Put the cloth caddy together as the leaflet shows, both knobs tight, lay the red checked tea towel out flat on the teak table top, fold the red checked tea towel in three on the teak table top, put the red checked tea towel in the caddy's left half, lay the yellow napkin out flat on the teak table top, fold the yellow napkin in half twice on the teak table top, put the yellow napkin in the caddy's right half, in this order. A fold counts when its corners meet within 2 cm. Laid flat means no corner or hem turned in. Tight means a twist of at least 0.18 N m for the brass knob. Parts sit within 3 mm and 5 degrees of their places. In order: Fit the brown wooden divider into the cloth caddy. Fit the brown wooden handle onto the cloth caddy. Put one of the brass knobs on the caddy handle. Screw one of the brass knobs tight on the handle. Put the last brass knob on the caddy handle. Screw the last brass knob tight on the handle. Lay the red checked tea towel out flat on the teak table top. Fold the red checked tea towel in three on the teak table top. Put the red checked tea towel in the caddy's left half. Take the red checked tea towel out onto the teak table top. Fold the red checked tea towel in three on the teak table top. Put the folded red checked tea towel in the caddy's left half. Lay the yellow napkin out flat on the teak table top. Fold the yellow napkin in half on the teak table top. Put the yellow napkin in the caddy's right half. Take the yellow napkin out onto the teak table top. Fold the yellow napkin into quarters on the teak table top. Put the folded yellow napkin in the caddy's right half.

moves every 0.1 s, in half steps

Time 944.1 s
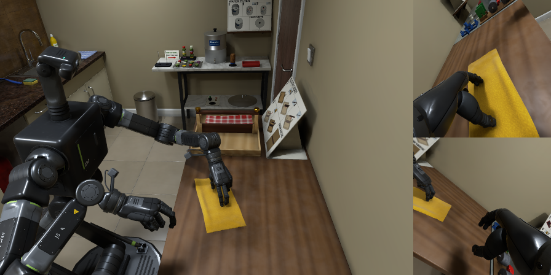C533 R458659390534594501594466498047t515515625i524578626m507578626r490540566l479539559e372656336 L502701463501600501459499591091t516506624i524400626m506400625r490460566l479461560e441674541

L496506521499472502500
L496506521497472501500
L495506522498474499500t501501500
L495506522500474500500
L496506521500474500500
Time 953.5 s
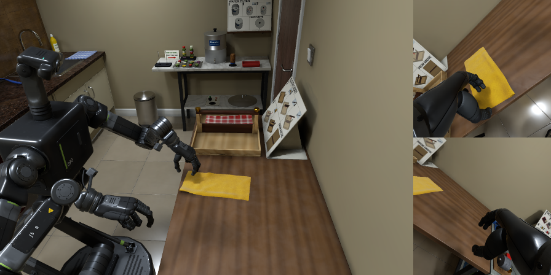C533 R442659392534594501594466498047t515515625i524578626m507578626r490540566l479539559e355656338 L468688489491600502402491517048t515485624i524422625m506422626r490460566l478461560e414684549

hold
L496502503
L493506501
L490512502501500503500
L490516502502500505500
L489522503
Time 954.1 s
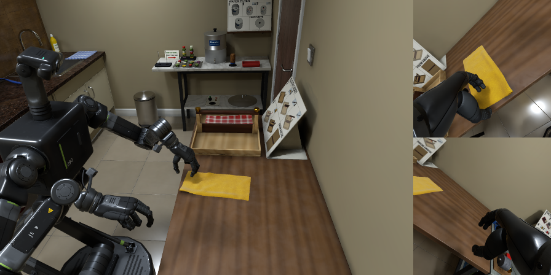C533 R442659392534594501594466498047t515515625i524578626m507578626r490540566l479539559e355656338 L467691489489599502402489517048t515485624i524422625m506422626r490460566l478461560e413685549

L492524503503500504500
L495526502
L497524501501500503500
L499524502
L501520503
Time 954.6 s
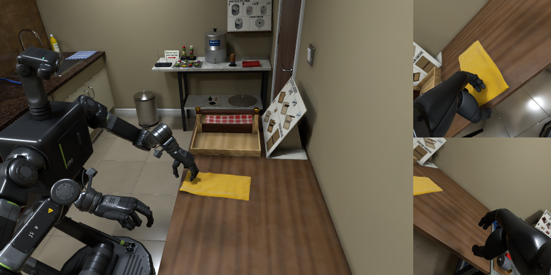C533 R442659392534594501594466498047t515515625i524578626m507578626r490540566l479539559e355656338 L466697489487599503402487516048t515485624i524422625m506422626r490460566l478461560e411687550

L500516500
L500510500
L499506502
hold
hold
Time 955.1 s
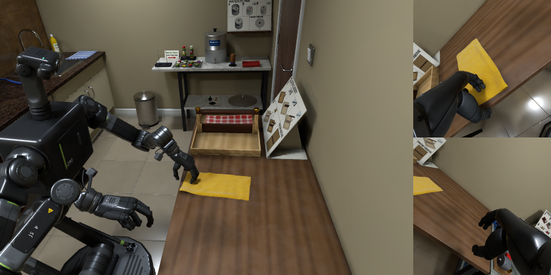C533 R442659392534594501594466498047t515515625i524578626m507578626r490540566l479539559e355656338 L466700489487599503402487516048t515485624i524422625m506422625r490460566l478461560e409688550

hold
Lm500499499
hold
L500500500
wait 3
L499500502
hold
L498502504
Li500500501
L494502503
L488502505
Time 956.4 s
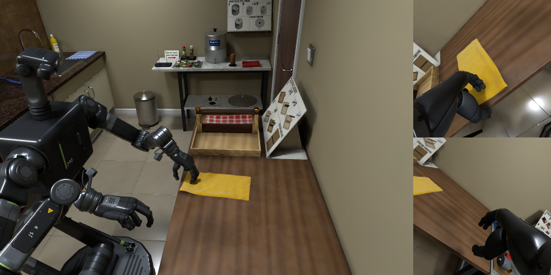C533 R441659392534594501594466498047t515515625i524578626m507578626r490540566l479539559e355656338 L465700489488599503402487516049t515485624i524421626m506421625r490460566l478461560e409688551

L486502506
L484502505500498500500
L484502505
L484502505501498503500
L483502507501498503500i500502499
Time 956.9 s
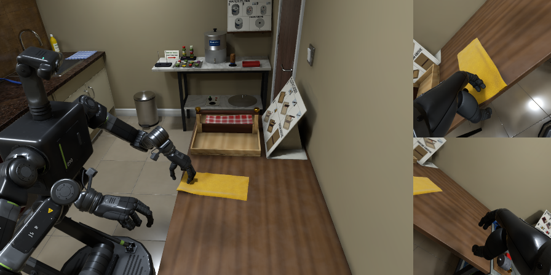C533 R441659392534594501594466498047t515515625i524578626m507578626r490540566l479539559e355656338 L462700490488599503402487515049t515485624i524421626m506421625r490460566l478461560e407689552

L483502507
L484502505
L486500506500498500500
L486500506
L487500504
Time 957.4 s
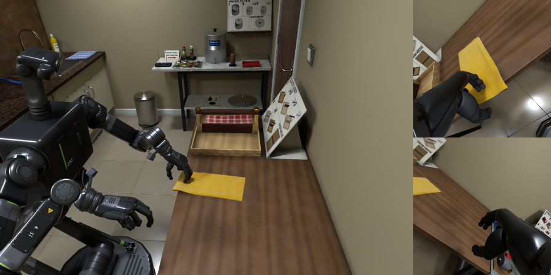C533 R441659392534594501594466498047t515515625i524578626m507578626r490540566l479539559e355656338 L458700490488599503402488514048t515485624i524422625m506421625r490460566l478461560e405690553

L489500503501498503500
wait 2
L500502500500500500500
hold
Li499500501m500500501
L498502504500502496500
